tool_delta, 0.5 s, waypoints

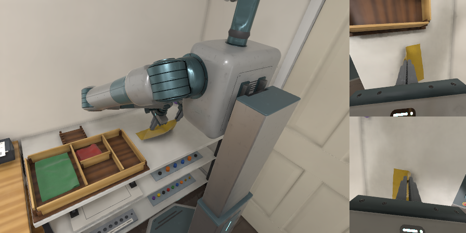R 109 735 1064, -23 93 30, 55 37 -75, 7. L -50 733 941, -23 93 30, -55 -38 74, 2. Base. Camera 855, 7 56 83, 99 -12 0

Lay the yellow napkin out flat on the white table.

R500607541525500500499 L500393542475500500498 B500500500
